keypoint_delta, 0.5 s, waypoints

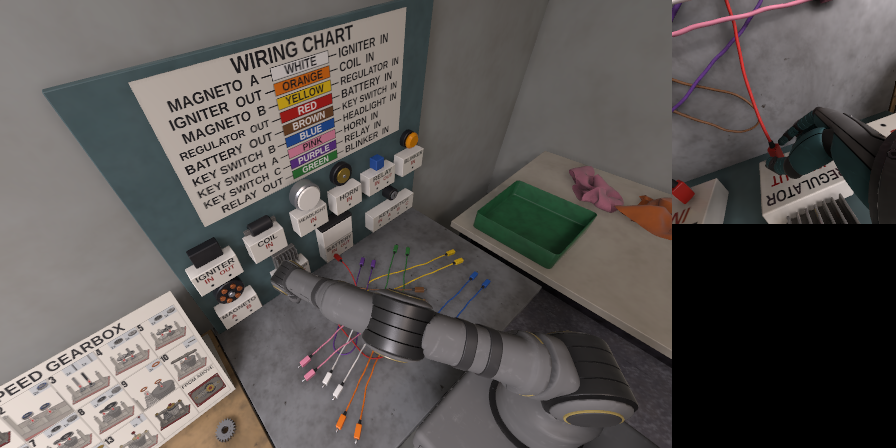R -148 728 525, 21 49 85, -45 82 -36, 12, tips 13 22 104, 13 57 105, 6 37 58. Base. Camera 800, -6 69 72, 100 8 0

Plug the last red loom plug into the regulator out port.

R500500500495509496505491504t500506500i501492500m499500505 B500500500
